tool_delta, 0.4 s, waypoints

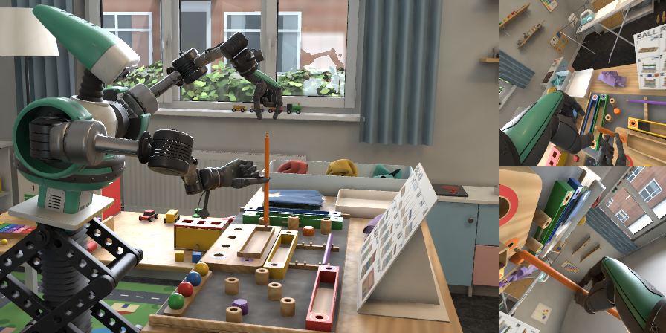R 50 366 1726, 99 -3 -15, 15 -3 99, 2, tips 16 34 124, 16 57 125, 7 45 63, -10 42 56, -22 42 51. L 54 175 1724, 0 100 0, -86 0 -52, 22, tips 15 -21 124, 15 -72 126, 6 -43 74, -10 -40 66, -22 -39 59. Base. Camera 549, 0 19 98, 100 -1 0

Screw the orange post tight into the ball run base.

R504499499500500500498t501514496i502488495m500500501r500500500l501499500 L500500523500500500499t500500500i500501500m500500499r500500500l500499499 B500500500
